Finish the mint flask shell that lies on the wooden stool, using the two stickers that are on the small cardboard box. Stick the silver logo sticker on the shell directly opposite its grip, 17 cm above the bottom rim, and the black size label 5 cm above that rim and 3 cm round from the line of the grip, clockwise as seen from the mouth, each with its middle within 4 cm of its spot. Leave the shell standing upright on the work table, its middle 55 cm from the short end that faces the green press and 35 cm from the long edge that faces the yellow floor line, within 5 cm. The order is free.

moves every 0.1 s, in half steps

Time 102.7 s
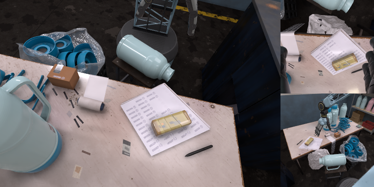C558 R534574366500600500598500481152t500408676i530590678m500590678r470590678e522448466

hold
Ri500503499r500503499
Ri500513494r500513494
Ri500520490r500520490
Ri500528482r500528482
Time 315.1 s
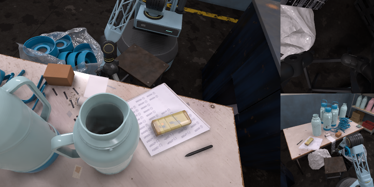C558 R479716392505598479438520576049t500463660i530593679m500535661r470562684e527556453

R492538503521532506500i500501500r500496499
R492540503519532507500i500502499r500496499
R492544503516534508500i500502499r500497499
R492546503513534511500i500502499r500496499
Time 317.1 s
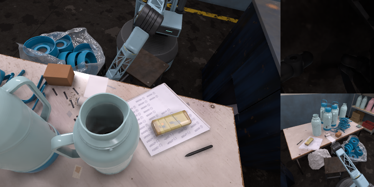C558 R473783397496600508451491587049t500463660i530592679m500535661r470540678e524615417

R505530487494532493500
R503514486496536499500
R502510490498538499500
R503508488498538499500
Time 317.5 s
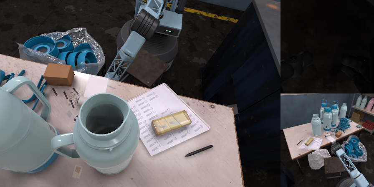C558 R474790394502600505476496597049t500463660i530592679m500535661r470540678e522620416

R503508488496538499500
R504510489496538499500
R502510490498538499500
R502510490498536499500
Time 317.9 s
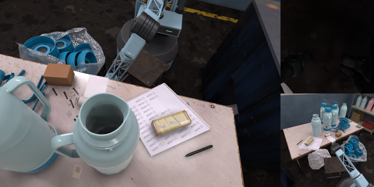C558 R475792391504600503504497600049t500463660i530592679m500535661r470540678e524623415

R500510489498536499500
R502508490498536499500
R504510491498534499500
R503508493498528499500
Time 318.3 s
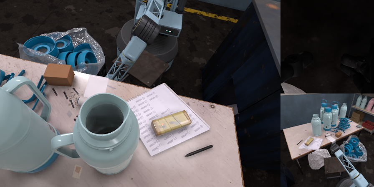C558 R475794389505600501527498596049t500463660i530592679m500535661r470540678e525625414

R503506493498524499500
R500504494498518499500
R500502496500512500500
R501502498500506500500
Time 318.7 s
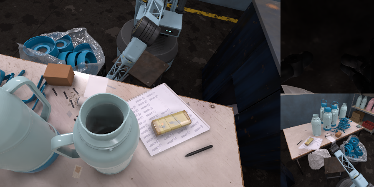C558 R475795388505600499542499591049t500463660i530592679m500535661r470540678e525627414

hold
hold
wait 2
Ri500505497
hold
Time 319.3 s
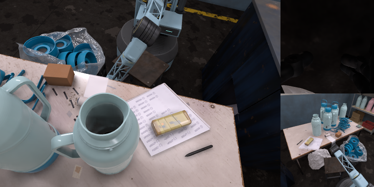C558 R476795388505600499543499590049t500463660i530593679m500535661r470540678e525627414

Ri500502499
Ri500504498
Ri500504498
Ri500503499
hold
Ri500501500
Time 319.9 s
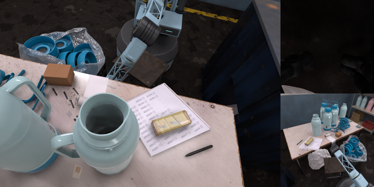C558 R476795388505600499543499590049t500463660i530594679m500535661r470540678e525627414

Ri500496502
hold
Ri500499500
Ri500502499
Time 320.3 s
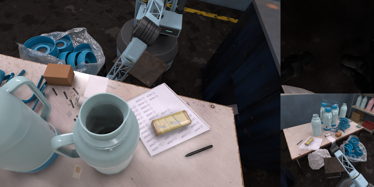C558 R476795388505600499543499590049t500463660i530591680m500535661r470540678e525627414

hold
Rt500494507i500504498m500506506r500507502
Rt500480515i500505497m500524515r500520503
Rt500460518i500502498m500537517r500540502
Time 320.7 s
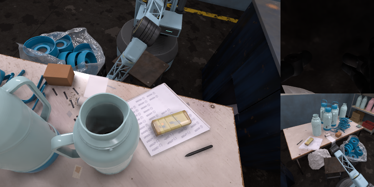C558 R476795388505600499543499590063t500457666i530591680m500543668r470547680e525627414

Rt500452511i500499499m500542512r500541499
Rt500462503i500498499m500528504r500527497
Ri500503496r500515496
Rt500494499i500501498m500509498
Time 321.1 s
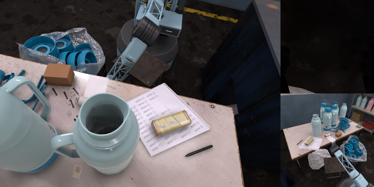C558 R476795388505600499543499590147t500413677i530586682m500584680r470585680e525627414

Rt500495499i500505497
Rt500500499i500502499m500501499r500499500
Rt500504499i500497498m500494499r500494500
Rt500509500i500493499m500490500r500491500
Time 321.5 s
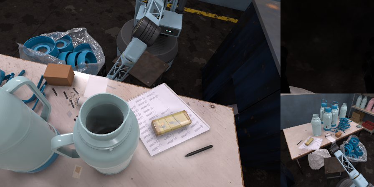C558 R476795388505600499543499590152t500410676i530588679m500586678r470587678e525627414

Rt500510500i500490500m500489500r500489500
Rt500510500i500490500m500490500r500490500
Rt500509500i500490500m500489500r500489500
Rt500507500i500489500m500489500r500489500
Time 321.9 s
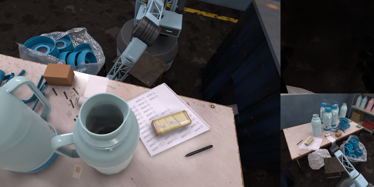C558 R476795388505600499543499590128t500422676i530575679m500573678r470574678e525627414

Rt500506500i500490500m500489500r500489500
Rt500506500i500489500m500489500r500489500
Rt500507499i500489500m500489500r500489500
Rt500508499i500490500m500495500r500496500
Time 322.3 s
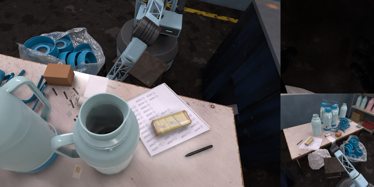C558 R476795388505600499543499590111t500428677i530564678m500562678r470562678e525627414

Rt500509499i500496500m500496500r500496500
Rt500510500i500496500m500498500r500497500
Rt500501500i500500499m500499500r500499500
Rt500504501i500496500m500495500r500496500
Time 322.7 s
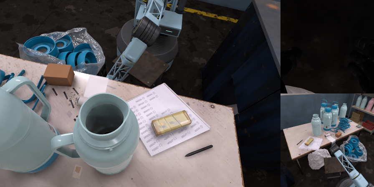C558 R476795388505600499543499590096t500437676i530557678m500556678r470557678e525627414

Rt500500499i500499500m500499500r500499500
Rt500504500
Rt500504500i500498500m500499500r500499500
Rt500510500i500495500m500496500r500495500
Rt500503500i500500499m500501500r500500499
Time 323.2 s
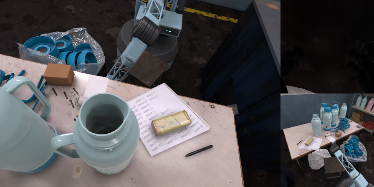C558 R476795388505600499543499590086t500443676i530553678m500553678r470553678e525627414

Ri500501500r500501500
Ri500503500
hold
hold
R499502502500492500500
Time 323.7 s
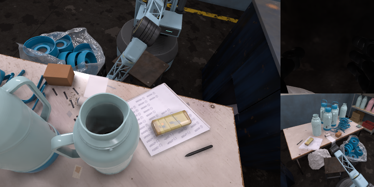C558 R476795388505600499543499590089t500443676i530555678m500555678r470556678e525627414

R499504502500482500500
R499506502499474502500
R499506502499470502500
R499506504499468502500
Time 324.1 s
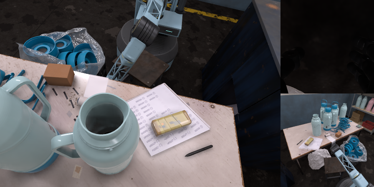C558 R475797388504600499524499597089t500443676i530555678m500555678r470556678e524627414

R497506503499466504500
R497508503499466504500
R495508502500468504500
R495506502501472503500e500502500
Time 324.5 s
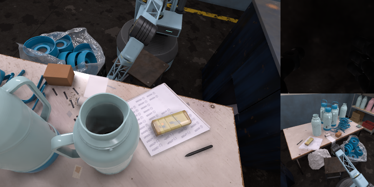C558 R474798389502600500501500600089t500443676i530555678m500555678r470556678e521627415

R497504503501474503500
R497504503499480502500
R497504501499486502500
hold
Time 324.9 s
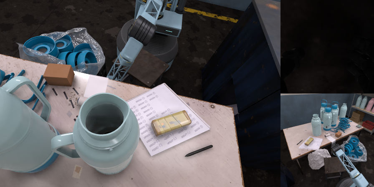C558 R474799389500600500487500599089t500443676i530555678m500555678r470556678e520627415

R500500500
R500498500500500500500
hold
R500500500
Re483498504
Re470490510
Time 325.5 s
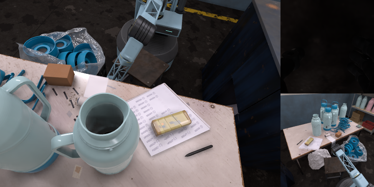C558 R474799389500600500487500599089t500443676i530555678m500555678r470556678e519627415

Re463486513
Re463488513
Re463490513
Re467490513
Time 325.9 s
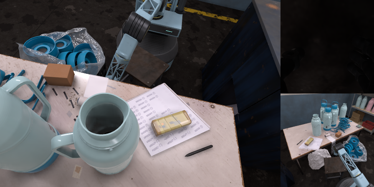C558 R474799389500600500487500599089t500443676i530555678m500555678r470556678e512624418

Re467492513
hold
R500500500
hold
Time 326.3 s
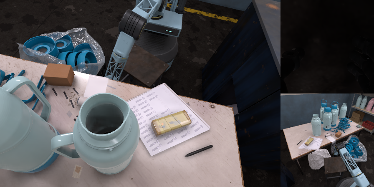C558 R474799389500600500487500599089t500443676i530555678m500555678r470556678e507623420

hold
Re490498504
Re482496508
Re477496510
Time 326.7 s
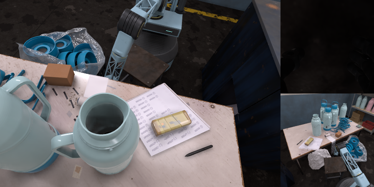C558 R474799389500600500487500599089t500443676i530555678m500555678r470556678e506623420

Re474496511
Re474496511
Re474496511
Re476496512
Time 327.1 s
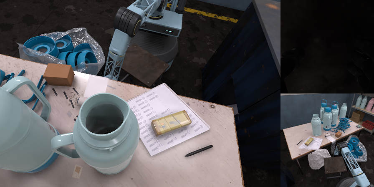C558 R474799389500600500487500599089t500443676i530555678m500555678r470556678e501622423

Re476498512
R500500500
hold
hold
hold
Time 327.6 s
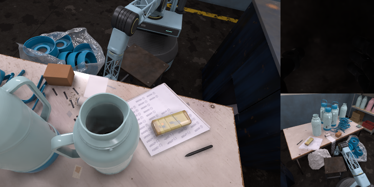C558 R474799389500600500487500599089t500443676i530555678m500555678r470556678e498622424

R498510499496500499500
R494520498494500500500
R494526500
R499522497
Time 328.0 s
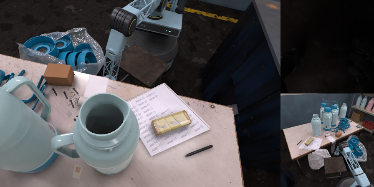C558 R473802389500600497487503599089t500443676i530555678m500555678r470556678e495625425

R500518500
R502516501
R501516503
hold
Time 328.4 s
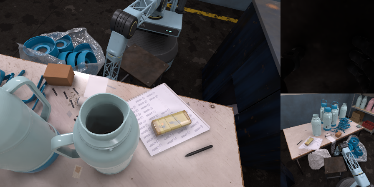C558 R473804389500600499487501599089t500443676i530555678m500555678r470556678e496627424

hold
R501502503
R501492503
R501490503
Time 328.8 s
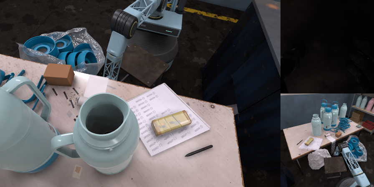C558 R473803389500600499487501599089t500443676i530556678m500555678r470556678e496626424

hold
hold
hold
R500498500500506500500t500498500i500502500m500501500r500501500
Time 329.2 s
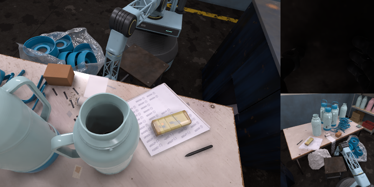C558 R473802389500600497487503599090t500443676i530556678m500556678r470556678e495625425

R502496501500510500500t500494500i500505500m500505500r500505500
R504496501500512500500t500491500i500508500m500508500r500508500
R504498501500514500500t500489500i500511500m500511500r500511500
R504498501500514500500t500487500i500512500m500512500r500512500
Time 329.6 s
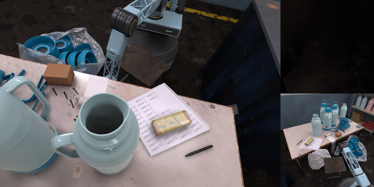C558 R473802389500600498496503600104t500436676i530563678m500563678r470563678e496624424

R501498503500514500500t500488500i500512500m500512500r500512500
R501498503500514500500t500489500i500511500m500512500r500512500
R501498503500514500500t500489500i500511500m500511500r500511500
R502496501500514500500t500487500i500510500m500510500r500510500
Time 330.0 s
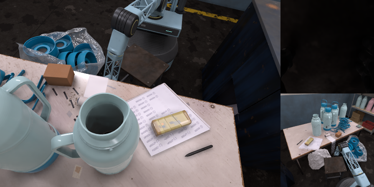C558 R474801390500600497506503600131t500423676i530577678m500577678r470577679e497624424

R502498501500512500500t500487500m500511500r500508501
R502506501t500493501i500506500m500509500r500507500
R502514501500502500500t500498501i500506500r500506500e491514501
R501518498t500497499i500505500
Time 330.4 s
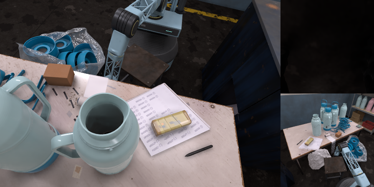C558 R474803390500600498512502599152t500412677i530587678m500590678r470588679e497625424

R500514496
R500508496
Rm500499500r500499500
R500504500
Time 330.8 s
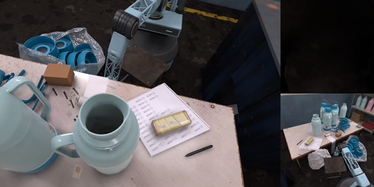C558 R474804389500600498512502599152t500409676i530590678m500591678r470591678e498626423

Rt500499500m500498500r500498500
R500504500
R500506500m500497501r500497501
hold
R500506496i500498500
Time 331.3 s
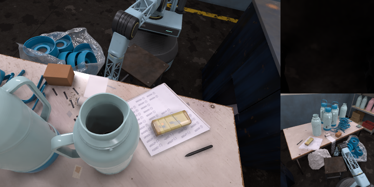C558 R474804389500600499512501599152t500408676i530590678m500591677r470591677e498627423

R499506491i500498501m500497502
Rm500496502r500496502
R500504494
Ri500496502m500494502r500495502
hold
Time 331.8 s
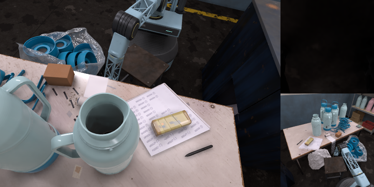C558 R474804389500600499512501599152t500409676i530592677m500591677r470591677e499627423

Ri500495502m500494502r500494502
hold
Ri500494502
Rm500495502
Rt500503501i500495501m500495501r500495501
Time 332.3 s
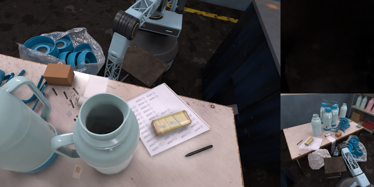C558 R474804389500600499512501599152t500408676i530590678m500590678r470590678e499627422

R501508498497500501500t500507500i500493500m500492500r500492500
R500508500500500500500t500510500i500490500m500490500r500490500
Rt500512500i500488500m500488500r500487500
Rt500513501i500488501m500487501r500487501
